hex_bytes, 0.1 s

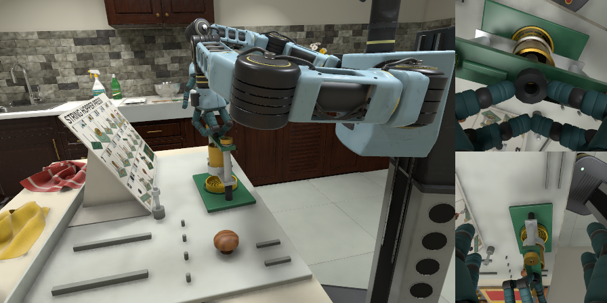R -78 136 853, 5 97 -25, 98 0 21, 112, tips 18 -66 131, 19 66 131, -19 66 131, -19 -66 131. L -51 202 672, 0 100 0, 56 0 -83, 25, tips 19 20 109, 19 -21 108, -19 -6 108, -19 6 107. Base. Camera 377, -1 34 94, 100 4 0

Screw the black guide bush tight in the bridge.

800800800800800800000800800800800800800800800800800800800800800800800800800E9D800800800800800800800800800800800800800800800
